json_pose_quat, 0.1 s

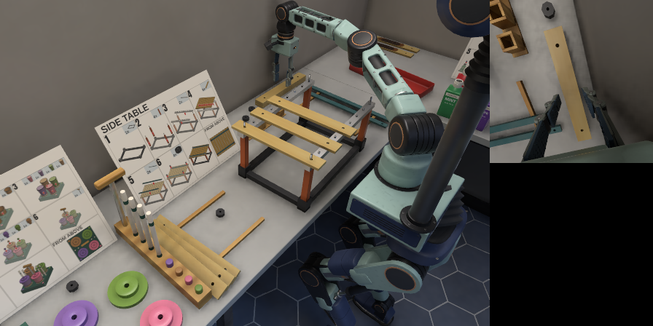R 664 -264 66, 0 0 -100, 100 -1 0, 52. Base. Camera -172 908 880, 49 -55 -67, -75 -67 0
{"arm": {"position": [0.664, -0.264, 0.066], "rotation": [0.002, -0.709, -0.705, -0.001], "gripper": 0.052}, "base": [0.000, 0.000, 0.000]}

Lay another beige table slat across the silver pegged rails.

{"arm": {"position": [0.664, -0.263, 0.065], "rotation": [0.001, -0.709, -0.705, -0.002]}}
